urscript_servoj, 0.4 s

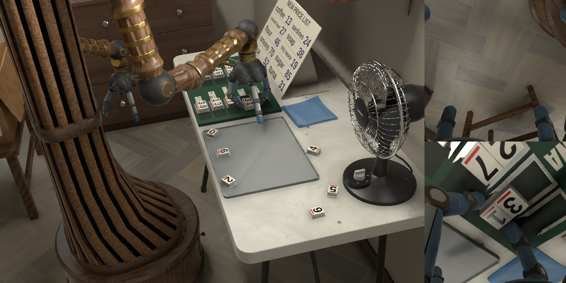R joints 84 11 -105 101 10 -98 38, 513 -153 775, 0 0 -100, 97 -25 0, 44, tips 0 -32 179, 139 0 164, 0 31 179, -144 0 158. L joints -1 -30 23 89 13 -62 65, 198 419 567, 0 0 -100, 0 -100 0, 195, tips 0 110 179, 110 0 179, 0 -110 179, -110 0 179. Torso joints 508. Base. Camera -242 -1572 1774, 31 75 -58, 90 -44 -8
servoj([1.4599, 0.1868, -1.8356, 1.7543, 0.1784, -1.7021, 0.6548]) # right
rq_move(197) # right
set_thumb([0.000, -0.032, 0.179]) # right
set_index([0.139, 0.000, 0.164]) # right
set_middle([0.000, 0.031, 0.179]) # right
set_ring([-0.144, 0.000, 0.158]) # right
servoj([-0.0236, -0.5231, 0.4097, 1.5574, 0.2260, -1.0819, 1.1269]) # left
rq_move(0) # left
set_thumb([0.000, 0.110, 0.179]) # left
set_index([0.110, 0.000, 0.179]) # left
set_middle([0.000, -0.110, 0.179]) # left
set_ring([-0.110, 0.000, 0.179]) # left
set_torso([0.508])
set_base([0.000, 0.000, 0.0000])

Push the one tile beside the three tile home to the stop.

servoj([1.4964, 0.2208, -1.8802, 1.7717, 0.2086, -1.6997, 0.6694]) # right
rq_move(196) # right
set_index([0.146, 0.000, 0.158]) # right
set_middle([0.000, 0.032, 0.179]) # right
set_ring([-0.145, 0.000, 0.157]) # right
